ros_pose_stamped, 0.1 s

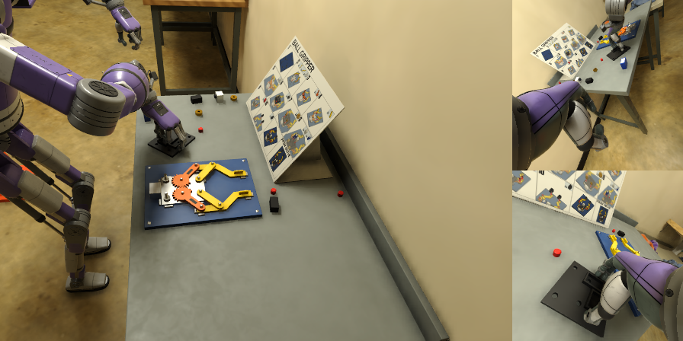R 443 -125 862, 0 0 -100, 74 -67 0, 72, tips 15 4 124, 24 91 125, 6 91 125, -10 40 66. L 326 311 957, -1 0 -100, -70 72 1, 17, tips 17 -25 107, 17 -69 108, 6 -44 74, -10 -40 66. Base. Camera 454 -982 1575, 23 68 -70, 97 -22 10
right_pose: {position: {x: 0.4425, y: -0.1253, z: 0.8618}, orientation: {x: 0.915, y: 0.404, z: -0.002, w: 0.000}}
right_gripper: {position: 0.0717}
right_thumb: {thumb_x: 0.0146, thumb_y: 0.0040, thumb_z: 0.1240}
right_index: {index_x: 0.0239, index_y: 0.0905, index_z: 0.1255}
right_middle: {middle_x: 0.0059, middle_y: 0.0910, middle_z: 0.1252}
right_ring: {ring_x: -0.0099, ring_y: 0.0402, ring_z: 0.0660}
left_pose: {position: {x: 0.3264, y: 0.3106, z: 0.9570}, orientation: {x: 0.377, y: -0.926, z: 0.000, w: 0.006}}
left_gripper: {position: 0.0166}
left_thumb: {thumb_x: 0.0174, thumb_y: -0.0247, thumb_z: 0.1065}
left_index: {index_x: 0.0169, index_y: -0.0691, index_z: 0.1078}
left_middle: {middle_x: 0.0063, middle_y: -0.0436, middle_z: 0.0745}
left_ring: {ring_x: -0.0100, ring_y: -0.0404, ring_z: 0.0659}
base: {forward: 0.0000, left: 0.0000, turn_left: 0.000}

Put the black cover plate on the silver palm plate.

right_pose: {position: {x: 0.4426, y: -0.1253, z: 0.8619}, orientation: {x: 0.915, y: 0.404, z: -0.002, w: 0.000}}
right_gripper: {position: 0.0646}
right_thumb: {thumb_x: 0.0146, thumb_y: 0.0100, thumb_z: 0.1240}
right_index: {index_x: 0.0239, index_y: 0.0855, index_z: 0.1255}
right_middle: {middle_x: 0.0059, middle_y: 0.0920, middle_z: 0.1252}
right_ring: {ring_x: -0.0099, ring_y: 0.0402, ring_z: 0.0661}
left_gripper: {position: 0.0168}
left_thumb: {thumb_x: 0.0176, thumb_y: -0.0242, thumb_z: 0.1065}
left_index: {index_x: 0.0166, index_y: -0.0691, index_z: 0.1078}
left_middle: {middle_x: 0.0063, middle_y: -0.0439, middle_z: 0.0745}
left_ring: {ring_x: -0.0100, ring_y: -0.0407, ring_z: 0.0654}
base: {forward: 0.0001, left: -0.0001, turn_left: 0.000}
